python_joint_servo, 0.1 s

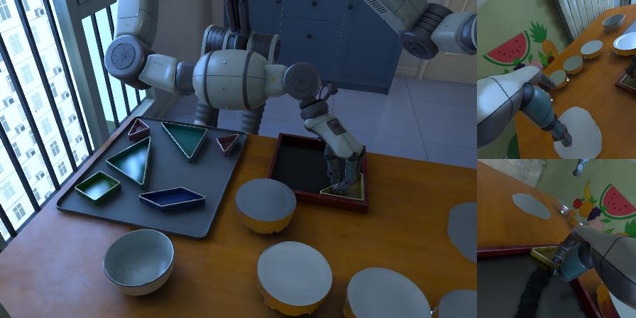R joints 61 -8 -91 91 10 -63 47, 402 463 34, 9 12 -99, 56 81 15, 0, tips 22 48 153, 30 67 155, 6 67 155. L joints -1 48 54 98 73 -86 -34, 420 764 229, 0 0 -100, -98 18 0, 119, tips 21 13 152, 30 -130 154, 6 -130 154. Torso joints 505. Camera 1086 469 596, -74 -29 -62, -38 93 2
right.servo_j([1.073, -0.136, -1.585, 1.596, 0.174, -1.101, 0.829])
right.gripper.move(0.000)
right.move_thumb(0.022, 0.048, 0.153)
right.move_index(0.030, 0.067, 0.155)
right.move_middle(0.006, 0.067, 0.155)
left.servo_j([-0.017, 0.842, 0.936, 1.712, 1.270, -1.498, -0.596])
left.gripper.move(0.119)
left.move_thumb(0.021, 0.013, 0.152)
left.move_index(0.030, -0.130, 0.154)
left.move_middle(0.006, -0.130, 0.154)
torso.move(0.505)

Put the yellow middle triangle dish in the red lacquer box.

right.servo_j([1.072, -0.135, -1.585, 1.596, 0.173, -1.100, 0.829])
right.gripper.move(0.005)
right.move_thumb(0.022, 0.044, 0.153)
right.move_index(0.030, 0.072, 0.155)
right.move_middle(0.006, 0.071, 0.155)
